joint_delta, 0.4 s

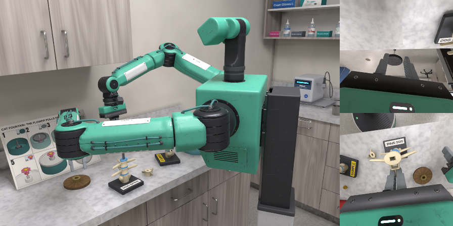R joints 115 13 -113 91 124 -73 90, 553 22 251, -13 6 -99, 39 92 0, 4. L joints 87 27 -93 77 92 -112 -171, 623 205 155, -34 31 -89, -67 -74 0, 38. Torso joints 754. Base. Camera -117 1036 679, 36 -89 -28, -93 -37 -3

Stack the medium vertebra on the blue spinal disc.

R496499498500496503501496 B500500500
